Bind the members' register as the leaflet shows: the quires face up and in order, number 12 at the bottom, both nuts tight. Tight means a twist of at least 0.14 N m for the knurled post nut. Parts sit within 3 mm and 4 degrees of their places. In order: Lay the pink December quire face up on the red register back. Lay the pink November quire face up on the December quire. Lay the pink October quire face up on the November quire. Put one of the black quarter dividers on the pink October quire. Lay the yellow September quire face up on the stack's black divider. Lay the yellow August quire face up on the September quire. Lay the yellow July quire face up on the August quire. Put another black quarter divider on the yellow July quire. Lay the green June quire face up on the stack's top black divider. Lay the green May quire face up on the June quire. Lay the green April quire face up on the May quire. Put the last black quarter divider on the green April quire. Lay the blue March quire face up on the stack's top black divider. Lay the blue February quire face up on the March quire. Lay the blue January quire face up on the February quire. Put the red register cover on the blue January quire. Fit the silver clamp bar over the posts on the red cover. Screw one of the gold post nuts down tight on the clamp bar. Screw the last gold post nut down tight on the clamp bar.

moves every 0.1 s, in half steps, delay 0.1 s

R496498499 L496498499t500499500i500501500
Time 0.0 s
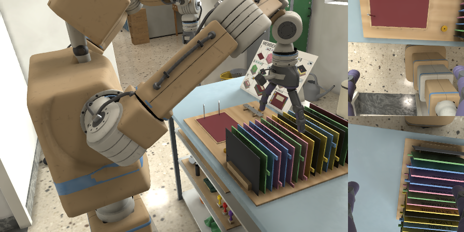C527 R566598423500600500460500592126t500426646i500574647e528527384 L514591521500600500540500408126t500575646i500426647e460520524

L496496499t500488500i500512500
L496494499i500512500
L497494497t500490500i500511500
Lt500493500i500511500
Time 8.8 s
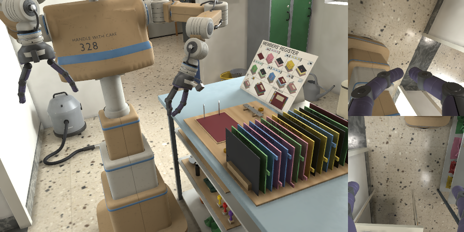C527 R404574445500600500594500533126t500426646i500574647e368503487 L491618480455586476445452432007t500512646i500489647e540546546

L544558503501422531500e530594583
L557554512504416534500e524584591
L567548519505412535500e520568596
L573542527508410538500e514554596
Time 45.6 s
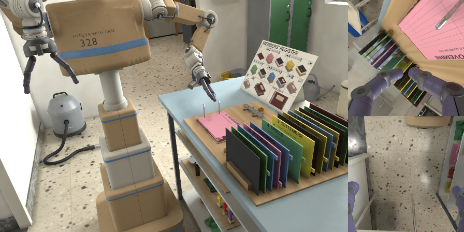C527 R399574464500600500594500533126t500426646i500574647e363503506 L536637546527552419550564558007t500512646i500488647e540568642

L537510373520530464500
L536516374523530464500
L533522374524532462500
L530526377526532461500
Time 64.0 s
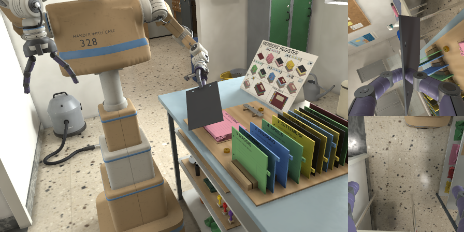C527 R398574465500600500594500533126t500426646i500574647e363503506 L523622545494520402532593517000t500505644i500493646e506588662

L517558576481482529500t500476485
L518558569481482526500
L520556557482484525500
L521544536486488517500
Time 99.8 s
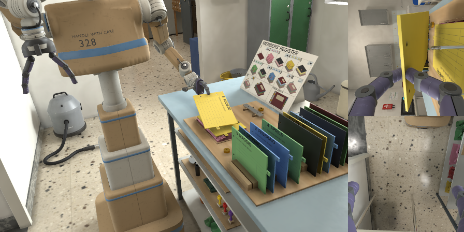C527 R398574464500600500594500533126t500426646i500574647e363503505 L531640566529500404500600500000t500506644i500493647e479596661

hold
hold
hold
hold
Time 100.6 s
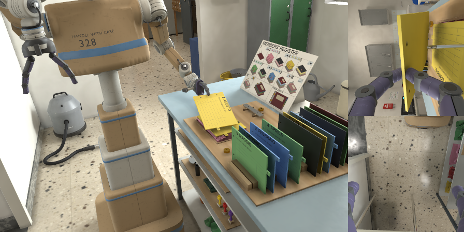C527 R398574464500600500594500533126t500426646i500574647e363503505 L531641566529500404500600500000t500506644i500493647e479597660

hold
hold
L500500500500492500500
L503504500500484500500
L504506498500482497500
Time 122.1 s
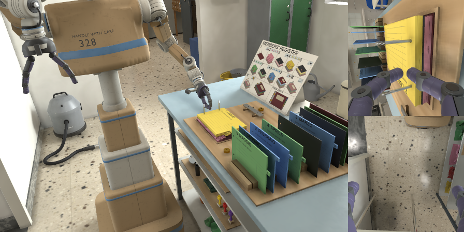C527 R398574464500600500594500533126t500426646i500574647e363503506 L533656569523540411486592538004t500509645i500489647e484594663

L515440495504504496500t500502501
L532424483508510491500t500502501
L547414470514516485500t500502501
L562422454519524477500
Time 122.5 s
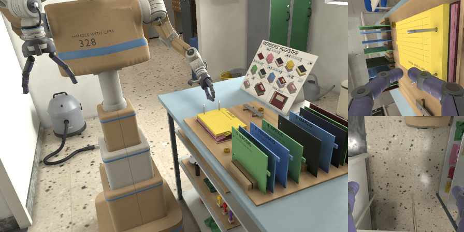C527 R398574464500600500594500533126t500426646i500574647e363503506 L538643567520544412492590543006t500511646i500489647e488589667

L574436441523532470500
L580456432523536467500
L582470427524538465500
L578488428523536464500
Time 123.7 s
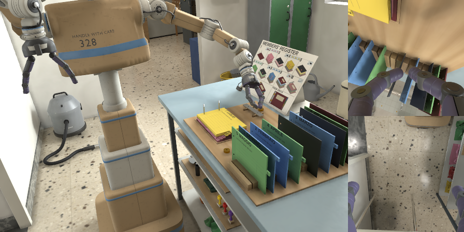C527 R398573464500600500594500533126t500426646i500574647e362503506 L582643528513567427585531543007t500512646i500489647e542575624

L492536473507520454500
L479524475505514466500
L472514480502508477500
L478506488501504487500
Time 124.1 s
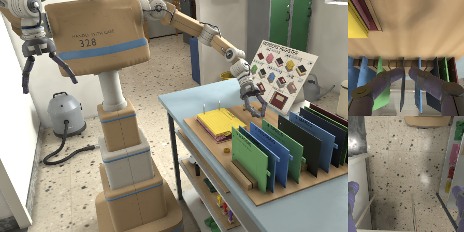C527 R398573464500600500594500533126t500426646i500574647e362503506 L581650523522565427595504532007t500512646i500489647e540581619

L489500498
hold
hold
hold
B505500500
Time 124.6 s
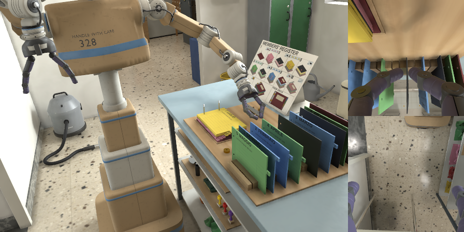C527 R398573464500600500594500533126t500426646i500574647e362503506 L579651522524564427595500531007t500512646i500489647e539582619

B514500500
B523500500
B530499500
B534499500
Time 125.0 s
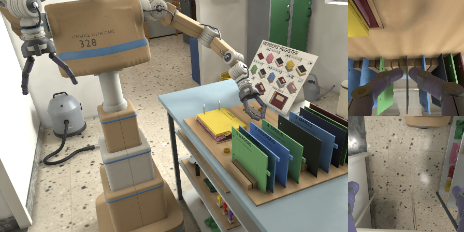C527 R399573460500600500594500533126t500426646i500574647e365503501 L581651517524564427595500531007t500512646i500489647e540582613

B536499500
B533499500
B529500500
B521500500
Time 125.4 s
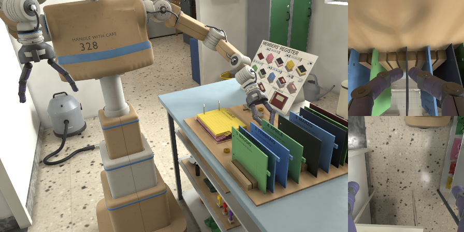C527 R404574445500600500594500533126t500426646i500574647e368503487 L585651503524564427595500531007t500512646i500489647e545582600

B511500500
hold
hold
hold
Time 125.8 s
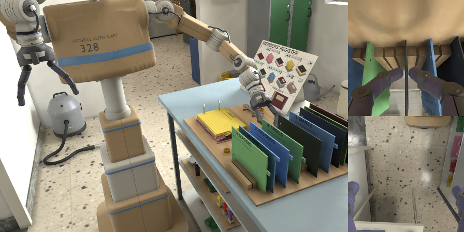C527 R406573440500600500594500533126t500426646i500574647e370503482 L587651497524564427595500531007t500512646i500489647e547582596

hold
hold
hold
hold
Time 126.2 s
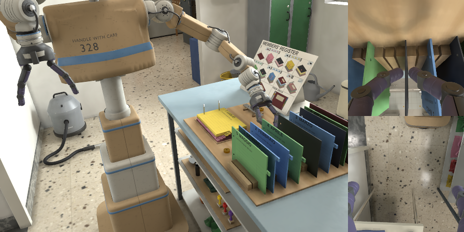C527 R406574440500600500594500533126t500426646i500574647e370503482 L587651498524564427595500531007t500512646i500489647e547582595

hold
L500494486
L505492469
L507492463
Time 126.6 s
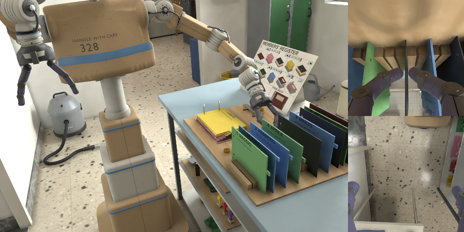C527 R406573440500600500594500533126t500426646i500574647e370503482 L587651497524564427595500531007t500512646i500489647e547583594

L506494470
L504494479
L504494484
L500496492
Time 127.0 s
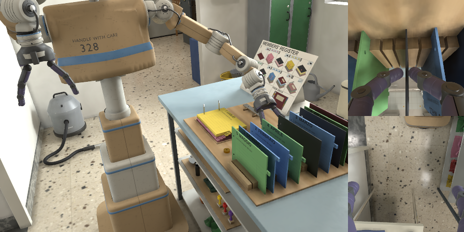C527 R406574440500600500594500533126t500426646i500574647e370503482 L589650490524564427595501531007t500512646i500489647e546584587

hold
hold
hold
Lt500495500i500505500
hold
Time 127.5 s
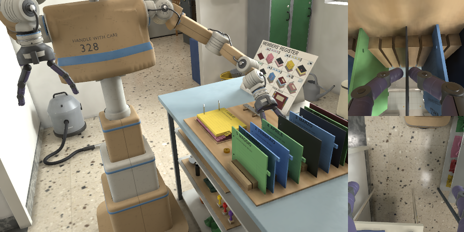C527 R406573440500600500594500533126t500426646i500574647e370503482 L590650488524564427595500531006t500512646i500489647e546584585

Lt500494500i500506500
Lt500496498i500505498
L496482504t500486492i500521488
L495460506501498499500t500475484i500535475
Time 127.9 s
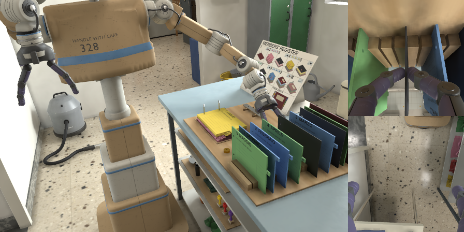C527 R406573440500600500594500533126t500426646i500574647e370503482 L590650489524564427595500531000t500508647i500493647e546584585

L495434509t500471480i500540469
L493416510
L495400511
L495390511t500472482
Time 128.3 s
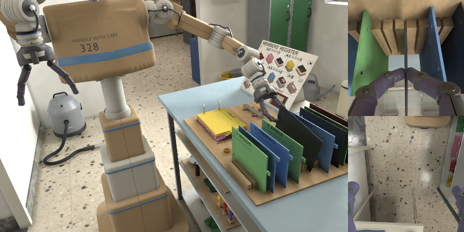C527 R406573440500600500594500533126t500426646i500574647e370503482 L589636490525565428595499533000t500506645i500494646e549579590

L496394510
L495398509
L495412509
L495430509
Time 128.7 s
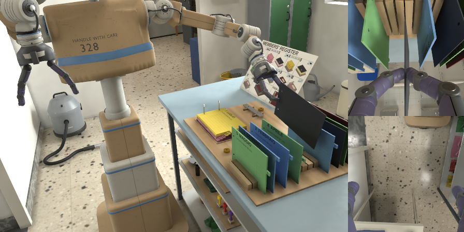C527 R406574440500600500594500533126t500426646i500574647e370503482 L589615492525565428595499533000t500506645i500494646e554567595

L496454507
L497478506
L497492503
hold
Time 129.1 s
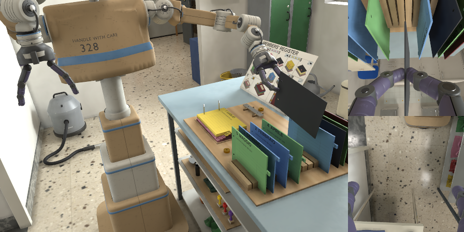C527 R406574440500600500594500533126t500426646i500574647e370503482 L589608493525565428595500532000t500506645i500494646e556562597

hold
L496496502 B496500500
B484501500
B468501500
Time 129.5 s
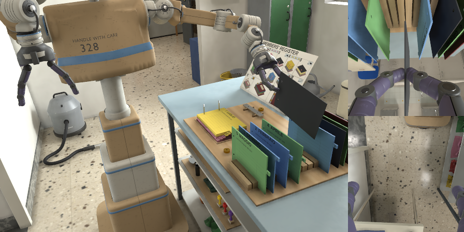C527 R406574440500600500594500533126t500426646i500574647e370503482 L588608493525565428595500532000t500506645i500494646e555562597

B456501500
B453501500
B458502500
B470501500
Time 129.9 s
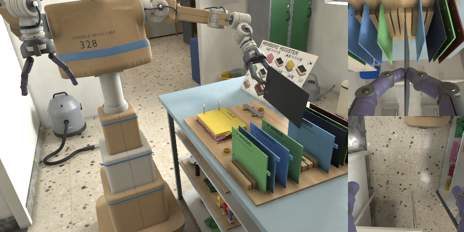C527 R399573460500600499594500533126t500426646i500574647e364502498 L582607512525564428595500532000t500506645i500494646e551561614

L502502489500500500500
hold
hold
Lt500473482i500540468
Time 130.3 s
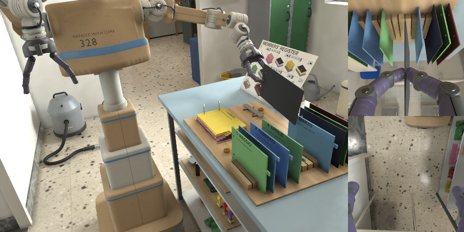C527 R399574463500600500594500533126t500426646i500574647e364504505 L581608515525565428595500532000t500506645i500494646e548563619

hold
hold
hold
hold
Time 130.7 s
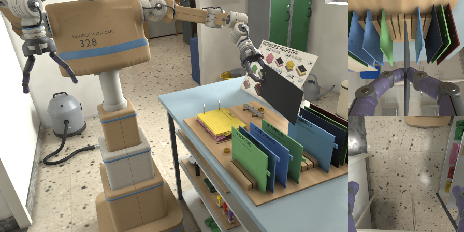C527 R398573464500600500594500533126t500426646i500574647e362503505 L581608516525564428595500532000t500506645i500494646e548562620

hold
hold
L496494502
L497486494496498504500
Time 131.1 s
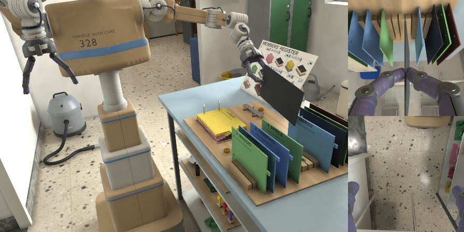C527 R399574463500600500594500533126t500426646i500574647e363503505 L581608515525564428595500532000t500506645i500494646e548562620

L500480486492496512500
L498480490491492519500
L492484500488488524500
L486488512485486527500
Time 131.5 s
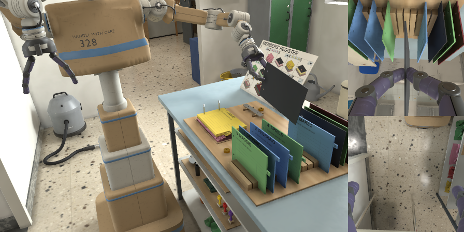C527 R399574463500600500594500533126t500426646i500574647e363503505 L581605513521563425593511536000t500506645i500494646e548563618

L484492518483486527500
L479496522483484527500
L477500525483484527500
L473504529483486527500
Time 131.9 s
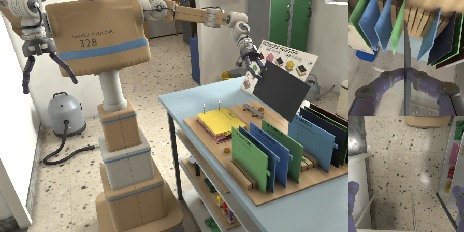C527 R399573463500600500594500533126t500426646i500574647e363503505 L578604516518558420584534543000t500506645i500494646e548562624

L469506534483486527500
L462510538480486528500
L460514542480484528500
L459518547480486528500
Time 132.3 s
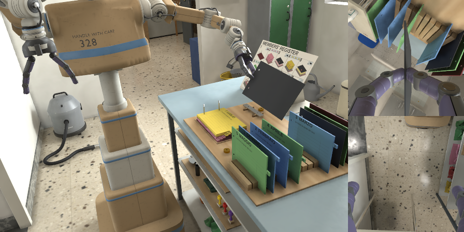C527 R398574463500600500594500533126t500426646i500574647e363503505 L571607523515550415570555546000t500506645i500494646e544564634

L456522550478486526500
L451526553478486526500
L448528553478488523500
L445534556477488525500
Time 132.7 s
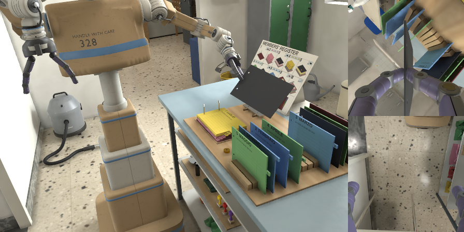C527 R398573463500600500594500533126t500426646i500574647e363503505 L562612533516540410552574542000t500506645i500494646e532577647

L444536557475488526500
L444536557475490523500
L441542560475490523500
L440544559474490525500
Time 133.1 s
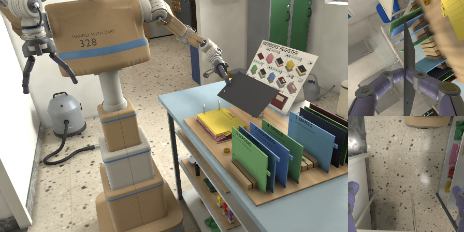C527 R398574463500600500594500533126t500426646i500574647e363503505 L551620545518528405534588532000t500506645i500494646e513587658

L441546557472492524500
L447544554472492524500
L449544551474494522500
L453542547477496522500
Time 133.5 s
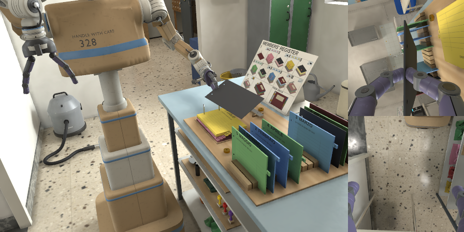C527 R398574463500600500594500533126t500426646i500574647e363503505 L540629557520513403515598516000t500506645i500494646e493592663

L459538544478496521500t500474483i500541467
L469532536482496516500
L481524529488498510500
L491512516492500506500
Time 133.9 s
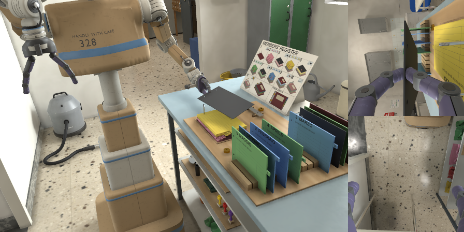C527 R398574463500600500594500533126t500426646i500574647e363503505 L532637565522502403502600502000t500506645i500494646e483595662

hold
hold
hold
L500498500500508500500
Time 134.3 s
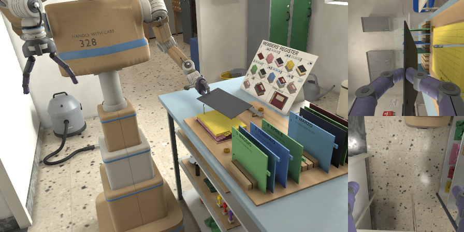C527 R398574463500600500594500533126t500426646i500574647e363503505 L532638566522500403500600500000t500506645i500494646e483595661

L503500500500518500500
L507502498500524503500
L508502497500528503500
L507502496499532501500
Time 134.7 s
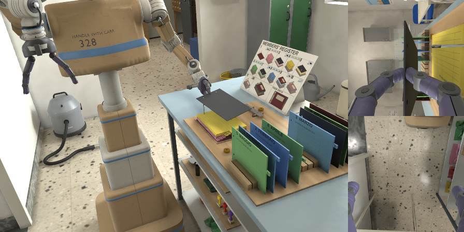C527 R398574463500600500594500533126t500426646i500574647e363503505 L533639566509500400498600500000t500506645i500494646e491594661

L507504496497534503500
L507512496497528503500
L504522498499518501500
L500528500500510500500
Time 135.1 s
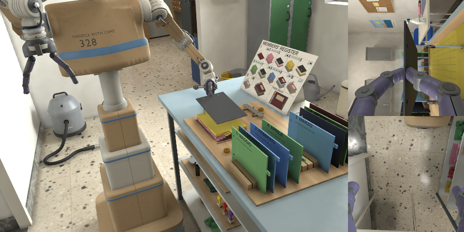C527 R399574463500600500594500533126t500426646i500574647e363503505 L534642565488498401496600499000t500506645i500494646e507593655

L499528501
L499516501
hold
hold
